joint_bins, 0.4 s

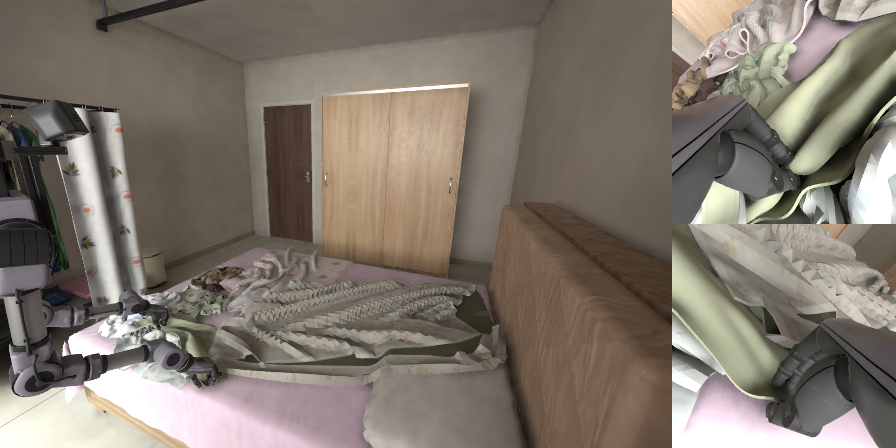R joints -11 -5 85 -8 -37 5, 404 -240 499, 1 0 -100, 100 -5 1, 20, tips 15 29 124, 22 62 126, 5 67 125, -12 61 122, -31 59 109. L joints -5 -4 82 -9 -40 9, 442 252 512, 0 0 -100, -100 -9 0, 1, tips 14 -36 126, 21 -51 126, 5 -52 127, -11 -48 122, -28 -48 109. Torso joints 322. Base. Camera 6 -1201 1380, 76 60 -25, 62 -79 1

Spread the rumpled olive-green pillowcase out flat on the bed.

128 128 128 128 128 128 11 128 133 128 128 122 128 128 124 128 128 123 128 129 124 128 128 128 128 128 128 128 1 130 111 117 127 137 122 128 133 126 128 128 128 128 128 128 128 128 128 128
